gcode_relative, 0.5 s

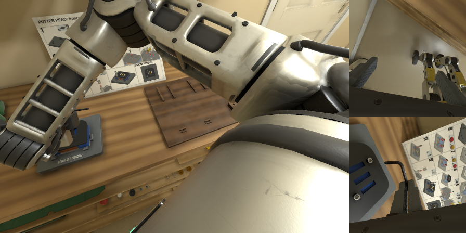R 515 -21 106, 77 -38 -51, 41 -30 86, 4. L 310 342 224, 0 0 -100, -7 -100 0, 110. Base. Head -44 51. Camera 95 -52 431, 46 -44 -78, -69 -72 0

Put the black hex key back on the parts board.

T1 G91 G1 X-15.7 Y-108.9 Z2.6 A20.3 B-2.9 C-12.8 S0.3
